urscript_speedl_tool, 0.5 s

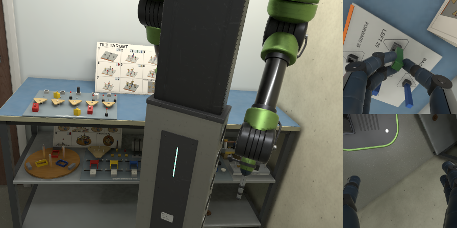R 396 751 1001, 7 98 19, 35 -20 91, 126, tips 0 -75 146, 12 74 147, -12 74 147. L 119 540 1640, -2 100 -1, -52 0 85, 4, tips 0 11 145, 12 -13 146, -12 -9 146. Base. Camera 1509, 5 42 91, 99 -12 0

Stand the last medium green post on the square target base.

speedl(in_tool([-0.001, 0.000, 0.000, 0.00, 0.00, 0.00]), a=5) # right
rq_move(0) # right
set_thumb([0.000, 0.000, 0.000]) # right
set_index([0.000, 0.000, 0.000]) # right
set_middle([0.000, 0.000, 0.000]) # right
speedl(in_tool([-0.034, -0.009, 0.017, 0.01, -0.01, 0.02]), a=5) # left
rq_move(255) # left
set_thumb([0.000, 0.000, 0.000]) # left
set_index([0.000, 0.000, 0.000]) # left
set_middle([0.000, 0.000, 0.000]) # left
set_base([0.000, 0.000, 0.000])
